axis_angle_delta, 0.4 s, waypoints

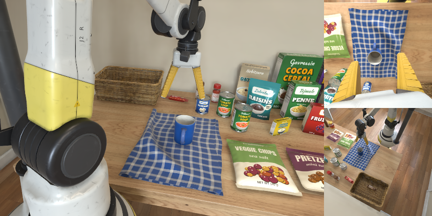R 457 168 966, 0 0 -100, -83 56 0, 108. Camera -12 -364 1284, 52 72 -46, 82 -56 5

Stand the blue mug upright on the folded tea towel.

done
